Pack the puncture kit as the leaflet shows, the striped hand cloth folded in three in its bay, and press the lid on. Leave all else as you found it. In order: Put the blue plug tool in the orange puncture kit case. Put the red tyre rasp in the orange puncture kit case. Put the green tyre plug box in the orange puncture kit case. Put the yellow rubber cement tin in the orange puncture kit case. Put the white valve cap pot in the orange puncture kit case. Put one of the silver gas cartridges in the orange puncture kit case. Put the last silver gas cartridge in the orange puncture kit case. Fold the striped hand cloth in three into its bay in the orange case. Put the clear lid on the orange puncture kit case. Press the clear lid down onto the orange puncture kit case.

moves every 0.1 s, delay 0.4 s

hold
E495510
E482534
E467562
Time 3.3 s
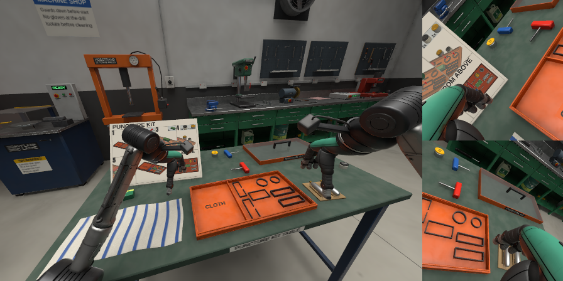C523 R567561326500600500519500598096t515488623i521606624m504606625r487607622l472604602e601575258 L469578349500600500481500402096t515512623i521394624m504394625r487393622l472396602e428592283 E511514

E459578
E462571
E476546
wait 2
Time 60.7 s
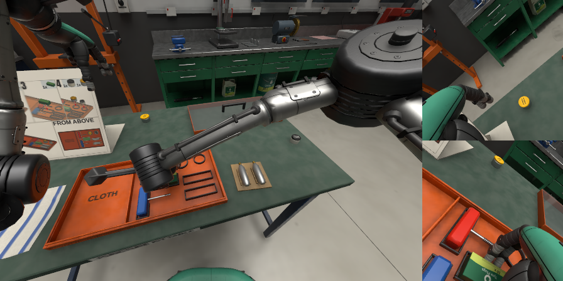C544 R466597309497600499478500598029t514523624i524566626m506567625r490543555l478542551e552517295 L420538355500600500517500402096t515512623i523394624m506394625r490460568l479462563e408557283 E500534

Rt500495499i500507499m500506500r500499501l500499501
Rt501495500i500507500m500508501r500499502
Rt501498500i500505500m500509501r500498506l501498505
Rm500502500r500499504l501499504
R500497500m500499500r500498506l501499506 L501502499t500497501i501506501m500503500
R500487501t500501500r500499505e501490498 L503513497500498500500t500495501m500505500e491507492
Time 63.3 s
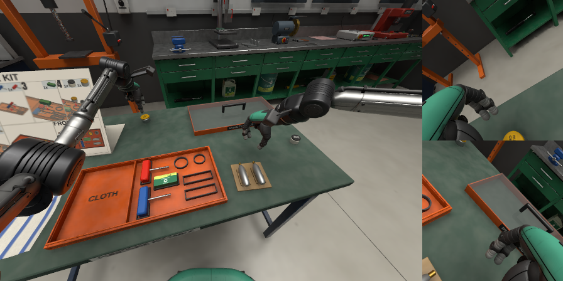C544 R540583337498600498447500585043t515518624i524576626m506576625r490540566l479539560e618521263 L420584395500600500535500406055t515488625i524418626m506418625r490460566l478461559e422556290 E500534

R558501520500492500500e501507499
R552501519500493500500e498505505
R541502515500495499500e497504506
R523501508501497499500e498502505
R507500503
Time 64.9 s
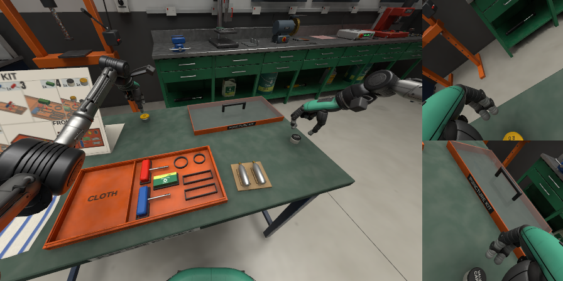C544 R588585354500600499430500572043t515518624i524576626m506576625r490540566l479539560e621527258 L420584395500600500535500406055t515488625i524418626m506418625r490460566l478461559e422556290 E500534

L499525498
L500521499
L500515500
L500507500
L500502499
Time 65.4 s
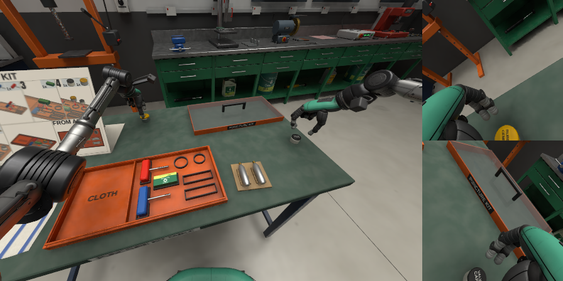C544 R588585354500600499430500572043t515518624i524576626m506576625r490540566l479539560e622527258 L420592394500600500534500406055t515488625i524418626m506418625r490460566l478461559e421560288 E500534

hold
Lt500495500i500505500m500505500
hold
Lt500495500i500505500m500505500
Lt500496500i500505500m500505500
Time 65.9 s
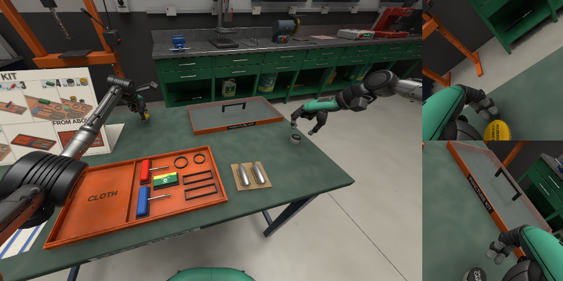C544 R588585354500600499430500572043t515518624i524576626m506576625r490540566l479539560e621527258 L419598394500600500534500406055t515488625i524418626m506418625r490460566l478461559e421563287 E500534

Lt500496500i500505500m500505500
Lt500496500i500505500m500505500
Lt500495500i500506500m500505500
Lt500495500i500506500m500505500
Lt500500499i500501500m500505500
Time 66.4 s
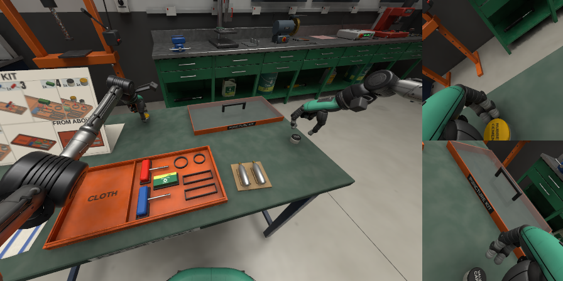C544 R588585354500600499430500572043t515518624i524576626m506576625r490540566l479539560e621527258 L419598394500600500534500406043t515483625i524425626m506425625r490460566l478461559e421563287 E500534

Lm500505500
Lt500496499i500503499m500500499
Lt501484497i499508498m500504498r500500498l501499499
Lt502475495i499512497m500508497r500500497l501499497
Li498513497m500509497r500500497
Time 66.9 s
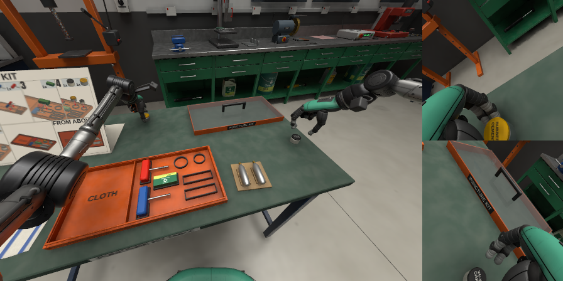C544 R588585354500600499430500572043t515518624i524576626m506576625r490540566l479539560e621527258 L419598394500600500535500406035t515481625i524430626m506432626r490460566l478461559e421563287 E500534

Lt502477495m500509497r500500497l501500497
L500495500t502477494i498514496m500510496r500500497
L499488500r500500497l500500498
L499479499t502476493i498515496r500500497l500500498
L500474499t503475493l500500498
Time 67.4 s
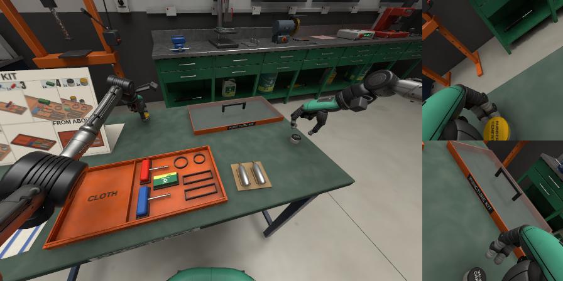C544 R588585354500600499430500572043t515518624i524576626m506576625r490540566l479539560e621527258 L419598394500600500535500406031t515478624i524430626m506433625r490460563l479460557e421563287 E500534

L501474499m499511496r500499497l500499498
L500476500t503474493l500499498
L499484500t503473492i498516496
L499492501r499499499l500499499
Lt504472492m500511496l500499499
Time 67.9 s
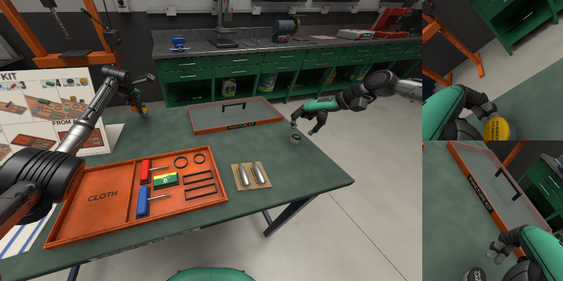C544 R588585354500600499430500572043t515518624i524576626m506576625r490540566l479539560e621527258 L419589394500600500535500406031t515478624i524430625m506433625r490460559l479460553e420560288 E500534

hold
Lt504471491i497517495m500512496r500499499
L506499495500498500500i497518495
L515499489500495500500t503470490m500512495r500499499
L525499480500491500500r500499499
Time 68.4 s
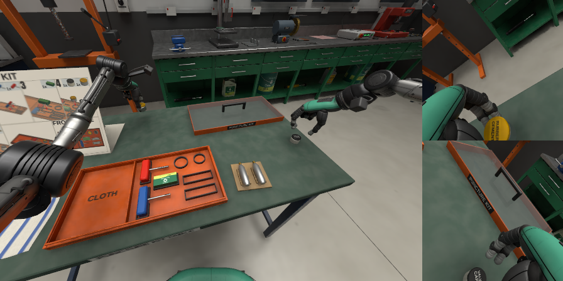C544 R588585354500600499430500572043t515518624i524576626m506576625r490540566l479539560e621527258 L419583394500600500535500406031t515478624i525430626m506433625r490459557l478459551e421557289 E500534

L535499470500488500500
L541500463499486499500e501522490
L544501460499485499500e505519492
L543502459499485499500
L542503459499486499500
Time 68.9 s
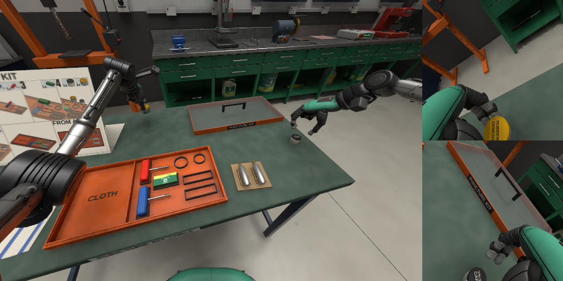C544 R588585354500600499430500572043t515518624i524576626m506576625r490540566l479539560e622527258 L427583388500600500543500410030t515477624i525430626m506433625r490457556l478458551e420562287 E500534

L534503464499489499500
L523501473499492500500
L515500480498495500500
L514497484499496499500e499497501
L514497484500496499500e474473507
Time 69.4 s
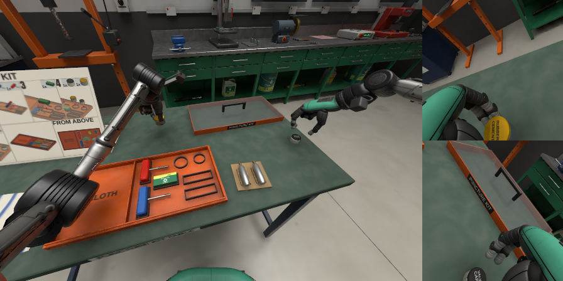C544 R588585354500600499430500572043t515518624i524576626m506576625r490540566l479539560e621527258 L449584367501600501565500424030t515477624i525430626m506433625r490457556l478458551e423573283 E500534

L512499483500496500500e464460509
L513501475499494500500t504471490i496519494e467453509
L519501467498492499500e475447510
L523501460498491499500e484445511
L526502454499490499500e496446511
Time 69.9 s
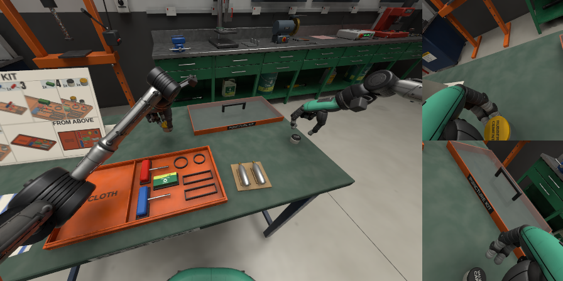C544 R588585354500600499430500572043t515518624i524576626m506576625r490540566l479539560e621527258 L458584357501600502572500431030t515477624i525430626m506433625r490457556l478458551e421572283 E500534

L526504452499490499500e504453510
L522510459499491499500e510470508
L517517470498493499500e512487507
L510520484e508493504
L503519494e504495502
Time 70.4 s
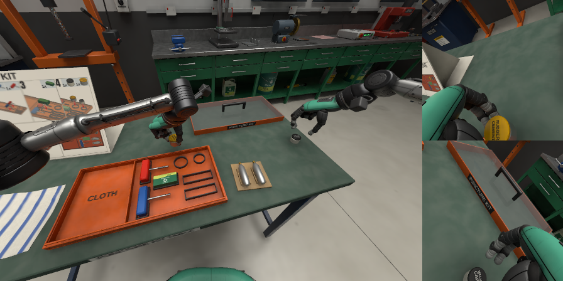C544 R588585354500600499430500572043t515518624i524576626m506576625r490540566l479539560e621527258 L469585337501600502582500442030t516477624i524430626m506434625r490457556l478458551e411545288 E500534

L500510499e502496501
hold
L500499500500500500500
Lt502471491m500511496
L499499499502500499500
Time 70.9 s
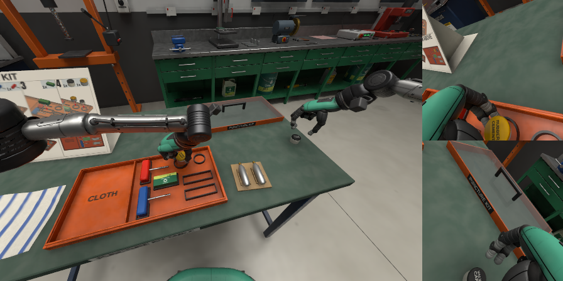C544 R588585354500600499430500572043t515518624i524576626m506576625r490540566l479539560e621527258 L475594326502600501586499449030t516477624i523430626m506434625r490457556l478458551e415536291 E500534

L498499498506500496500e492493496
L497499497510500494500e486489493
L497500496511500494500
L498501496509500494500
L499502498
L500501500502500499500
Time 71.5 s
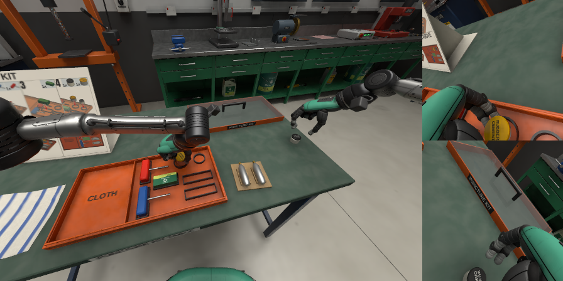C544 R588585354500600499430500572043t515518624i524576626m506576625r490540566l479539560e621527257 L475594326504600505586499449030t516477624i523430626m506434625r490457556l478458551e413535290 E500534

L500501499
L499501497
L498501496499500501500
L498501497497500502500
L500503500493500504500
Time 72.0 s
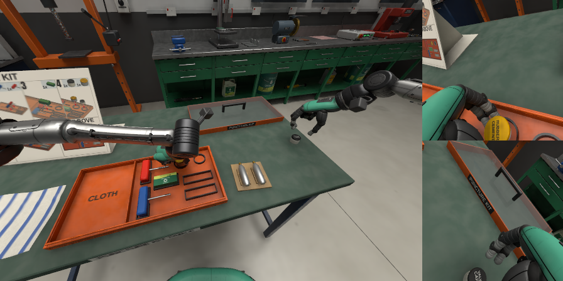C544 R588585355500600499430500572043t515518624i524576626m506576625r490540566l479539560e621527258 L474595326512598518586499449030t516477624i523430626m506434625r490457556l478458551e409534288 E500534

L502504502490500505500t500471491e512496507
L503506502489500506500e515490508
L503507502490500506500e516489508
Le511494505
hold
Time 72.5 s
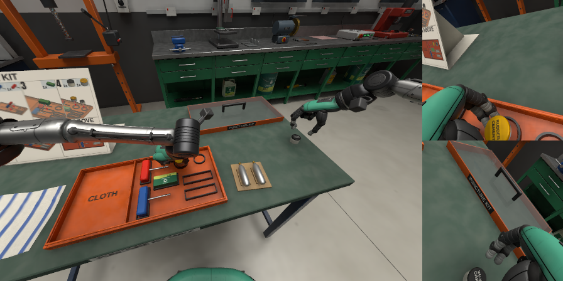C544 R588585355500600499430500572043t515518624i524576626m506576625r490540566l479539560e621527258 L474595325509599514586499449030t517477624i523430626m506434625r490457556l478458551e410534288 E500534

L500507499
L500507499499501500500
hold
hold
L500501500e501493500
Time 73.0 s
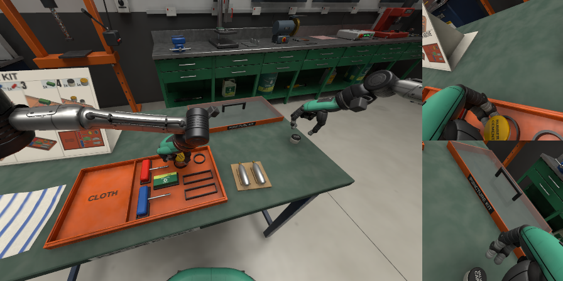C544 R588585355500600499430500572043t515518624i524576626m506576625r490540566l479539560e621527258 L474595326503600502586499450030t516477624i523430626m506434625r490457556l478458551e415530291 E500534

L500496500t499471491i498520494e503485500
L500496500e503488500
hold
hold
L499499500t505471491i497518494
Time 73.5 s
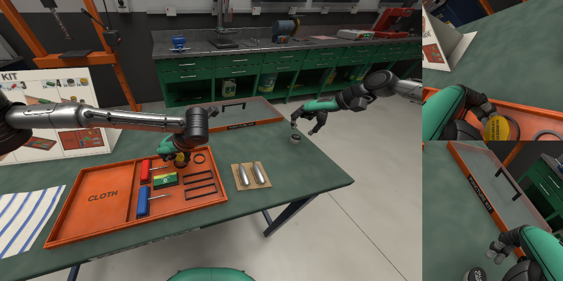C544 R588585354500600499430500572043t515518624i524576626m506576625r490540566l479539560e621527258 L474595326503600501586498449030t516477624i523430626m506434625r490457556l478458551e415529291 E500534

L499499500501500500500
L500499499505500498500
L500499498509500495500
L499500497511500494500t506471491
L499502497510500494500
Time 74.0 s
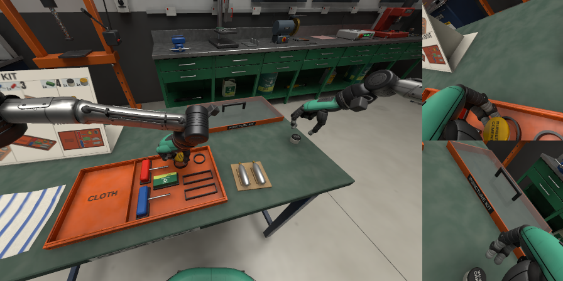C544 R588585354500600499430500572043t515518624i524576626m506576625r490540566l479539560e621527258 L474594326503600501586499449030t512477624i524431626m506434625r490457556l478458551e416526291 E500534

L499502498506500496500
L499501499
L499501498
L499501497
L499501497
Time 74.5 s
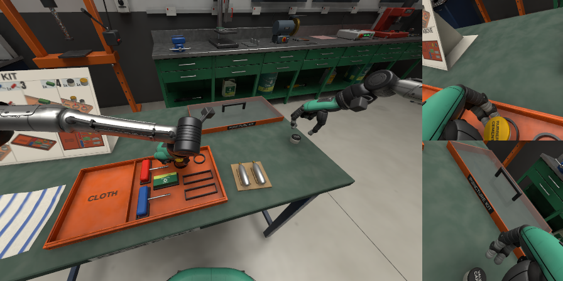C544 R588585354500600499430500572043t515518624i524576626m506576625r490540566l479539560e622527258 L474594325511598517586499449030t514478624i524431626m506434625r490457556l478458551e411527289 E500534

L499501497498500501500
L500502499494500504500
L502504501491500506500
L503506502489500506500
L503507502489501506500
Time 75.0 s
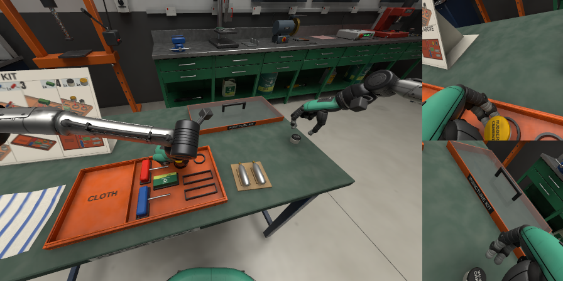C544 R588585354500600499430500572043t515518624i524576626m506576625r490540566l479539560e621527258 L474594325511598518586499449030t516478624i524430626m506434625r490457556l478458551e410527288 E500534

L501506501493501504500
Lt500472492i498520494m500510497
L500506499
hold
L500505499
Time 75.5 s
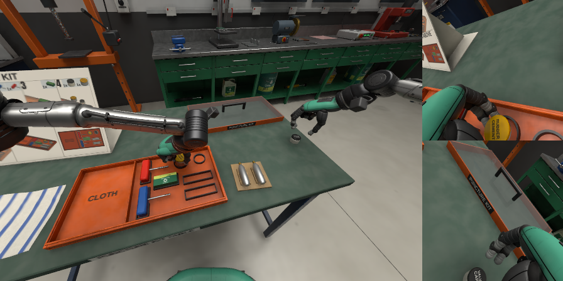C544 R588585355500600499430500572043t515518624i524576626m506576625r490540566l479539560e621527258 L474595326502600502586499449030t517477624i524430625m506434625r490457556l478458551e415527291 E500534

L501500499
L501496499e502493500
L501495499e502494500
hold
Lt504471491m499511496
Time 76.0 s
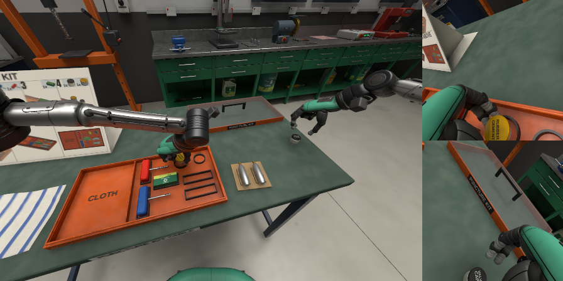C544 R588585355500600499430500572043t515518624i524576626m506576625r490540566l479539560e621527258 L474595326502600502586499449030t516477624i525430625m506434625r490457556l478458551e416527291 E500534

hold
L500500501501500500500
L500500501505500497500
L500500500509500495500
L498501499511499494500
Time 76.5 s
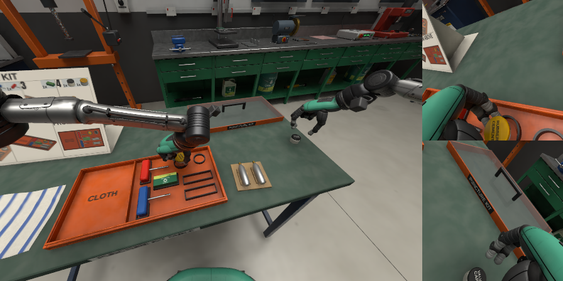C544 R588585354500600499430500572043t515518624i524576626m506576625r490540566l479539560e621527258 L475594325502600501586499449030t514477624i525431625m506434625r490457556l478458551e416526291 E500534

L498502498510500494500
L499502499506500496500
hold
L499500498t505471491
L498500497
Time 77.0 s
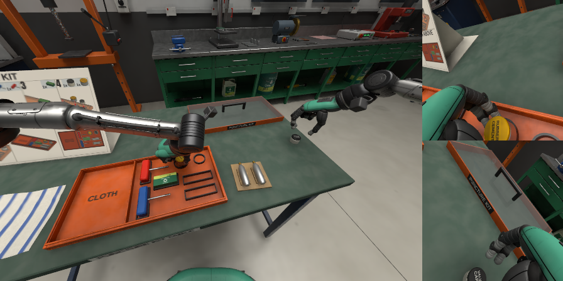C544 R588585354500600499430500572043t515518624i524576626m506576625r490540566l479539560e621527258 L475594326509599514586500449030t514477624i525431625m506434625r490457556l478458551e413526289 E500534

L498500497
L498501497498500501500
L500502499494500503500
L502503502491500505500
L503505504489500506500
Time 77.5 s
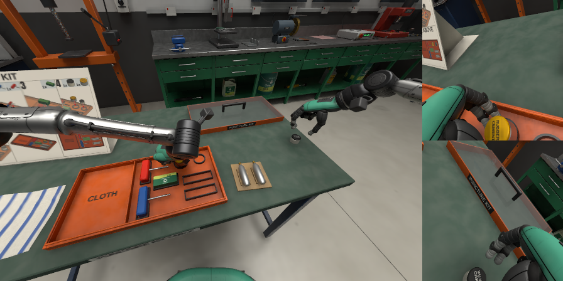C544 R588585354500600499430500572043t515518624i524576626m506576625r490540566l479539560e621527258 L474595325511598518586500449030t516478624i525430625m506435625r490457556l478458551e411527288 E500534

L504506505490500506500
L502506503493501504500i496521493m500509496
L501506501
hold
hold
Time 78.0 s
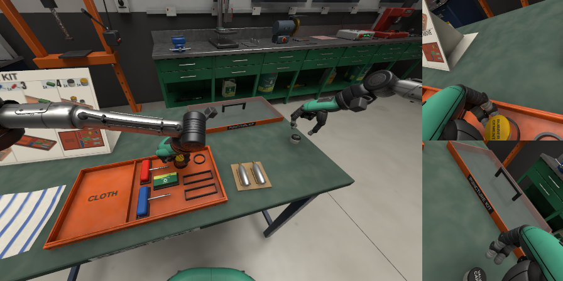C544 R588585355500600499430500572043t515518624i524576626m506576625r490540566l479539560e621527258 L474595326504600505586499450030t516477624i525430625m505435625r490457556l478458551e414527290 E500534

L501502500
L501499500
L501496500e504496501
L501494500e502493500
L500495500
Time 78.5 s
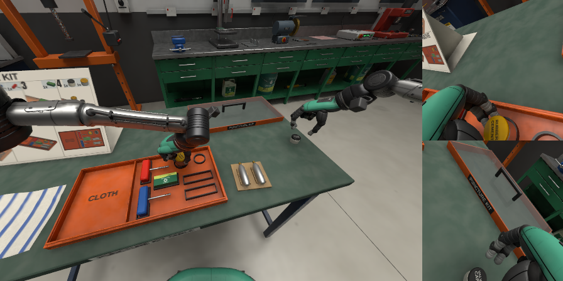C544 R588585355500600499430500572043t515518624i524576626m506576625r490540566l479539560e621527258 L474595327502600501586499449030t515477624i524430625m505434625r490457556l478458551e416527291 E500534

L500497500
hold
hold
L500501498505500497500
L500502496511499494500
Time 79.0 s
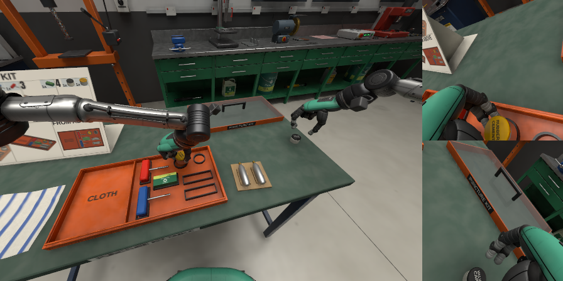C544 R588584354500600499430500572043t515518624i524576626m506576625r490540566l479539560e621527258 L475593326502600501586499449030t516477624i524430625m505435625r490457556l478458551e416525291 E500534

L499503495512499493500
L499503496510500494500
L499502498t502471491m501509497
L500501499502500499500
L499502499
L498503498
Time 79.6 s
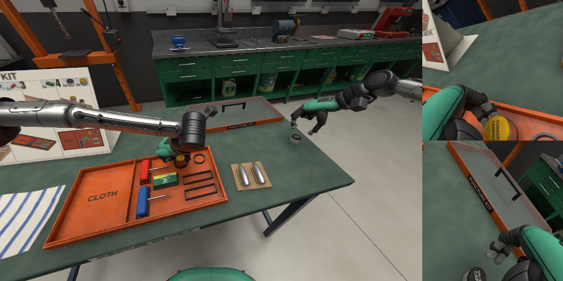C544 R588585354500600499430500572043t515518624i524576626m506576625r490540566l479539560e621527258 L475594326508599513586499449030t516477624i524430625m505435625r490457556l478458551e413526289 E500534

L499503497
L499503498498500501500
L500504499494500504500
L502505501490500506500
L503507502488500506500
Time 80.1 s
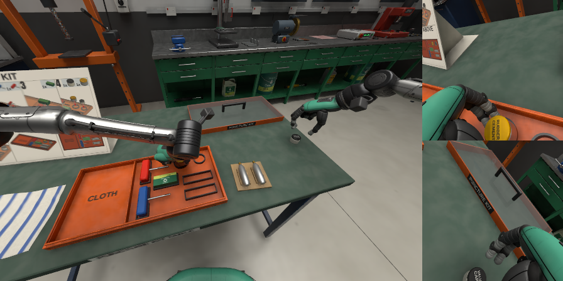C544 R588585354500600499430500572043t515518624i524576626m506576625r490540566l479539560e621527258 L475595325511598518586500449030t516477624i524430625m506435625r490457556l478458551e411527288 E500534

L503508502489501506500t499471491
L502508501
L501508500497500502500
L500508500
hold
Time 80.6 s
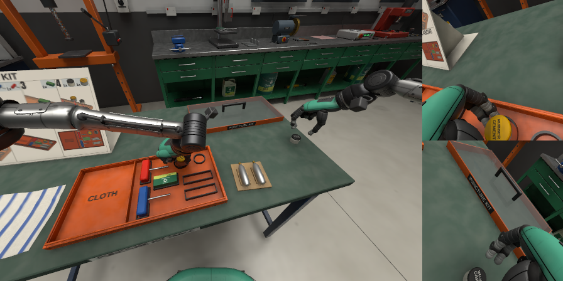C544 R588585354500600499430500572043t515518624i524576626m506576625r490540566l479539560e621527258 L475595326505600507586499450030t517477624i524430625m506435625r490457556l478458551e415527290 E500534

L500507499499501500500
L500504500
L501501500
L501497500e502495500
L501494500
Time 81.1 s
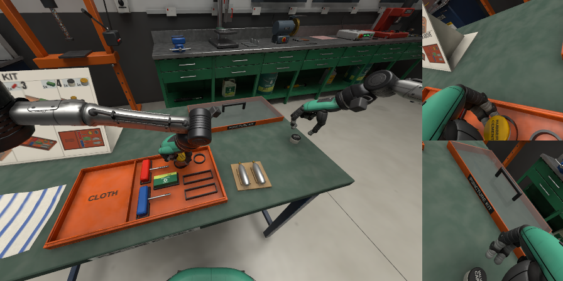C544 R588585355500600500430500572043t515518624i524576626m506576625r490540566l479539560e621527258 L475595326502600502586500450030t515477624i524430625m506434625r490457556l478458551e417527292 E500534

hold
L500498499t504471491
hold
hold
L497499501500500501500
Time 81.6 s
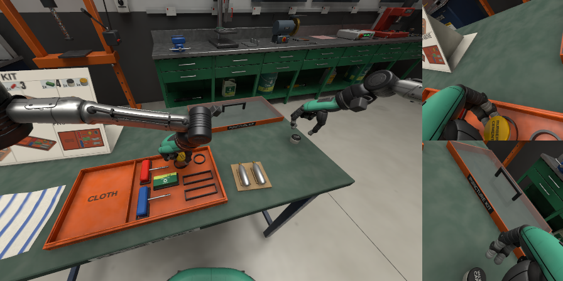C544 R588585355500600499430500572043t515518624i524576626m506576625r490540566l479539560e621527258 L476594326502600501586499449030t513477624i524431625m506434625r490457556l478458551e417526291 E500534

L495499501499500502500e503493500
L494500500499500503500e504489500
L495500500499500502500t505471491e504491500
Le500494499
hold
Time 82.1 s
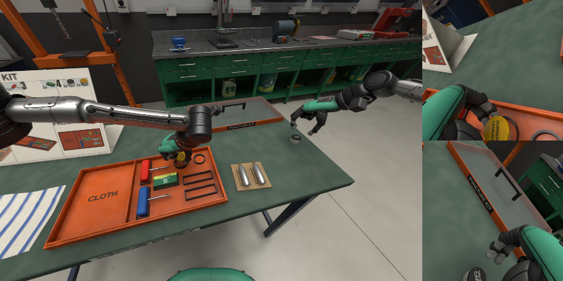C544 R588585355500600499430500572043t515518624i524576626m506576625r490540566l479539560e621527258 L475594326501600501586500449030t514477624i524430625m506434625r490457556l478458551e417526291 E500534

hold
hold
L499501498505500498500
L498502497509500495500
L497502497511500494500
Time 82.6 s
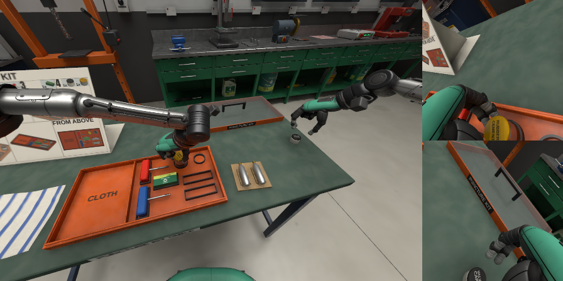C544 R588585354500600499430500572043t515518624i524576626m506576625r490540566l479539560e621527258 L473594326498600500586501449030t515477624i524430625m506434625r490457556l478458551e418522291 E500534

L498503497510500494500
L500503498506500496500
L500502499
L499501499
L498501497
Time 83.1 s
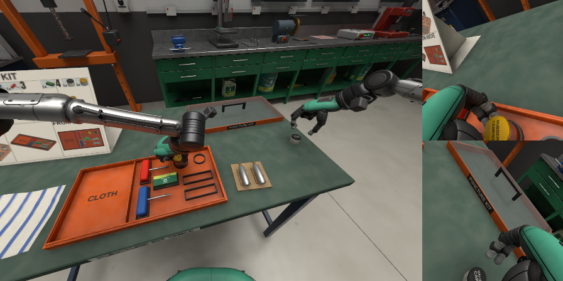C544 R588585354500600499430500572043t515518624i524576626m506576625r490540566l479539560e621527258 L472594326504599511586502449030t515478624i524430625m506434625r490457556l478458551e414522289 E500534

L498501497
L498501498498500501500
L500502499494500503500
L501503501491500506500
L502505503489500507500
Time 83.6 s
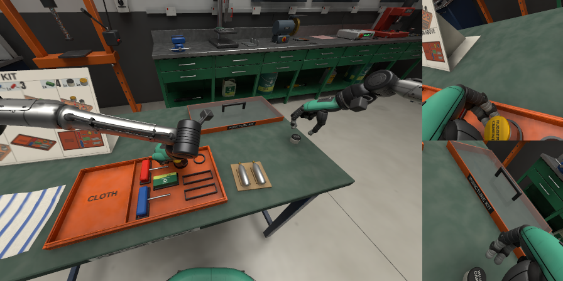C544 R588585354500600499430500572043t515518624i524576626m506576625r490540566l479539560e621527258 L472595325507598516586502449030t515478624i524430625m506434625r490457556l478458551e412523288 E500534

L502505503490500506500
L501502502494500503500
L501502500
hold
hold
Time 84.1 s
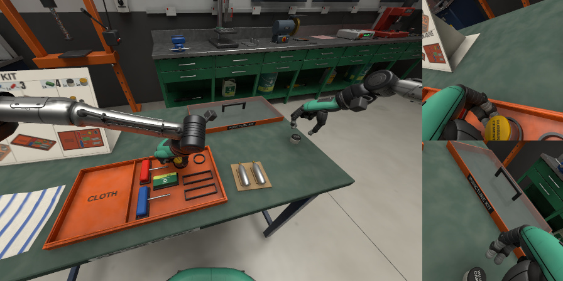C544 R588585354500600499430500572043t515518624i524576626m506576625r490540566l479539560e621527258 L472597325501600505586502449030t517478624i524430625m506435625r490457556l478458551e416524290 E500534

Lt501477494i498515496m500506498
Lt500492499i499505499m500502499
L500502500t500501500i500499500m500499500
Lt500501500i500499500m500499500
Lt500502500i500499500m500498500
Lt500502500i500498500m500497500
Lt500505500i500495500m500492501r500501501l500501501
Lt499509500i500491500m500486501r500501502
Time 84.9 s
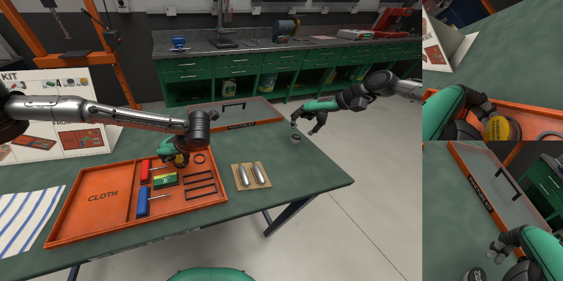C544 R588585354500600499430500572043t515518624i524576626m506576625r490540566l479539560e621527258 L473597326498600500586502449032t516479625i524429625m506434625r490457556l478458551e418524291 E500534

Li500494500m500484501r500502506l501502505
Li500498500m500492500r500501504l501501504
Rt500497500i500502500m500502500 L500498500t499499500m501500500l501502504
Rt500496500i500504500m500503500 L500488500t500497500m500503500r500500502l500500504e502492499
L500476500t500497500l500500504e501478496
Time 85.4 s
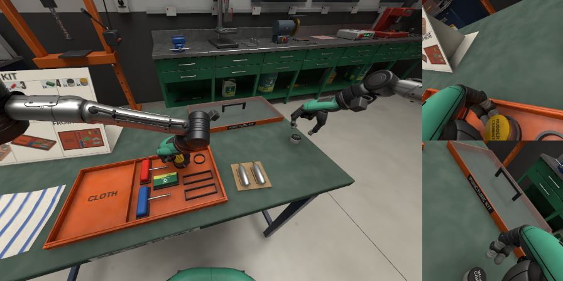C544 R588585354500600499430500572043t515518624i524576626m506576625r490540566l479539560e621527258 L473597326498600500586502449044t516484625i524423625m506427625r490458557l478459552e418524291 E500534

L501466502500502500500r500500502e501473494
L501463505500505500500r500500502e498475493
L499464515500513500500r500500502
L498467526500523500500r500500502
L497468534500529500500r500500502
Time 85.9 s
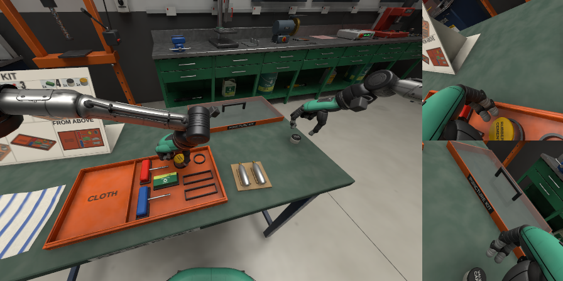C544 R588585354500600499430500572049t515515624i524579626m506579625r490540566l479539560e621527258 L473593326498600500586502449050t515486624i524421625m506421625r490459562l478461558e418520290 E500534

L496470537500532499500
L496471538500533499500
L496472537500532499500
L497477531500527499500
L497483524501521500500
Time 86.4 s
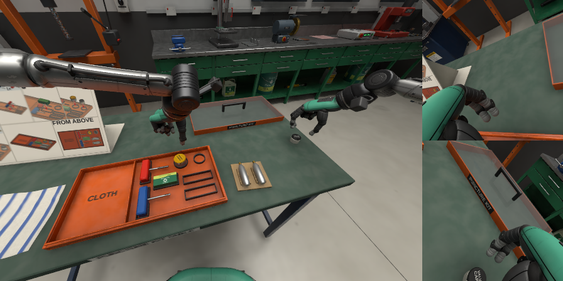C544 R588584354500600499430500572050t515514624i524580626m506579625r490540566l479539560e621527258 L472574336498600500567501425050t515485624i524421625m506421625r490459565l478461560e412510285 E500534

L499490513501512500500
L500497504
L500500500
hold
hold
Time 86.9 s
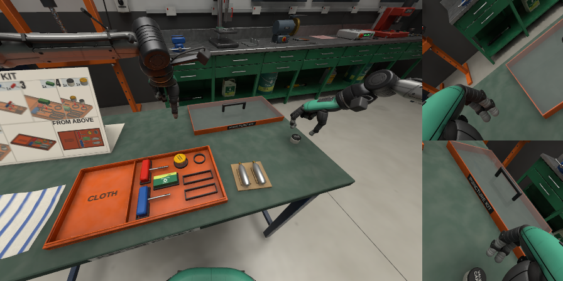C544 R588585354500600499430500572050t515514624i524580626m506579625r490540566l479539560e622527258 L471561353499600500521500402050t515485624i524421625m506421625r490459566l479461560e405511281 E500534

hold
R500509502
R500519505
R501523504
R501522502500500499500
R499518500
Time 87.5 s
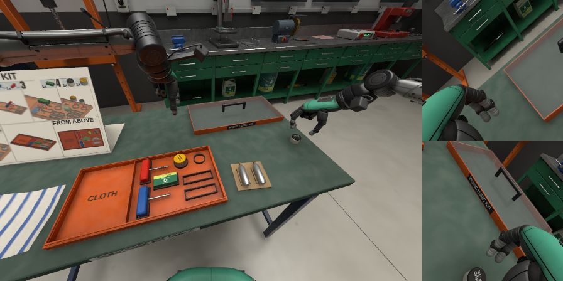C544 R588585354500600499430500572050t515514624i524580626m506579625r490540566l479539560e621527258 L471560354499600500517500401050t515485624i524421625m506421625r490459566l479461560e405511280 E500534

R499513499
R499506500
R500502500
R500500500
Rt500504500i500497500m500497500
